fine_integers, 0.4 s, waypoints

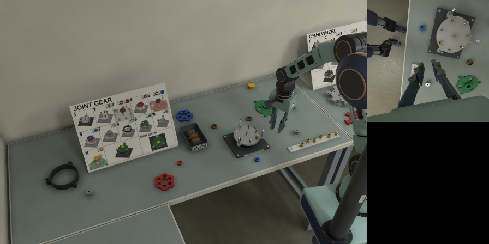R 503 94 128, 1 0 -100, 77 63 1, 26. Base. Camera -590 662 1224, 73 -11 -67, -16 -99 -2
50253,9383,12784,13402,28280,31,2551,0,0,0

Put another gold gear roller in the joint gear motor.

47672,-2492,8108,13416,28301,-8,2551,2,2,1
